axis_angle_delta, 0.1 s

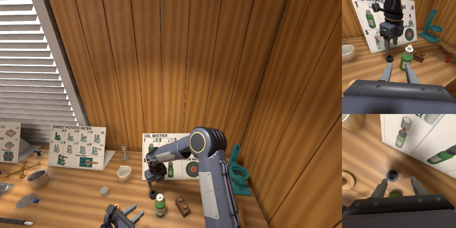R 530 -171 87, 8 -1 -100, 11 -99 1, 65. L 403 -42 145, 45 -76 -46, -86 -51 2, 36. Base. Camera 57 -37 779, 80 -38 -46, -43 -90 0

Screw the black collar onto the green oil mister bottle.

right position: 0.0 2.3 -1.0; rotation: 0.08 0.99 0.11 4.4
left position: 0.0 0.2 -0.3; rotation: -0.78 0.48 -0.39 0.1
base: 0.0 0.0 0.0
